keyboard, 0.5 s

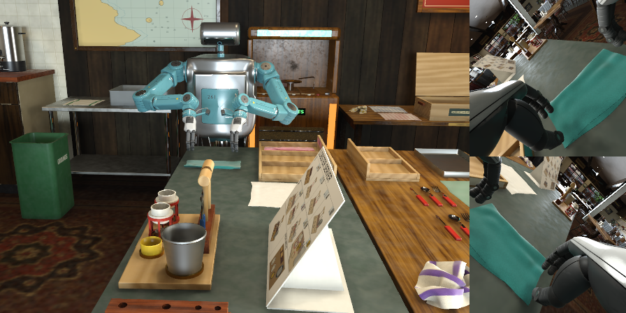R -193 528 1929, 0 100 -5, 0 -5 -100, 35, tips 15 21 124, 22 72 125, 4 72 125. L 5 528 1916, 0 100 -4, 11 4 99, 36, tips 15 -21 124, 21 -72 125, 4 -72 125. Base. Camera 601, 0 28 96, 100 -1 0

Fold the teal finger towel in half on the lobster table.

R> d3 f44 w7 k2 x1 L> d1 f43 w6 k3 x1
